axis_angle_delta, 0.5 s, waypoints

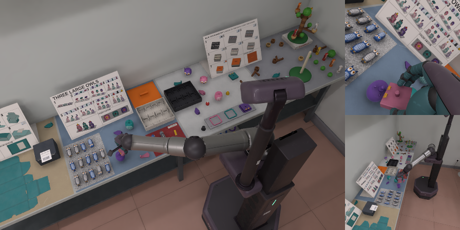R 441 603 117, 0 0 -100, 98 19 0, 44, tips 15 17 124, 24 73 125, 6 78 125, -10 43 56, -22 42 51. Base. Camera -421 630 1526, 54 -21 -81, -43 -90 -5

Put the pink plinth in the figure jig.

position: 0.0 0.0 0.0; gripper: 2.9; thumb: 0.0 2.1 -0.4; index: 0.0 -0.6 -0.1; middle: 0.0 -1.3 -0.3; ring: 0.0 0.0 0.0; little: 0.1 -0.1 0.1
base: -1.9 -8.3 -0.3
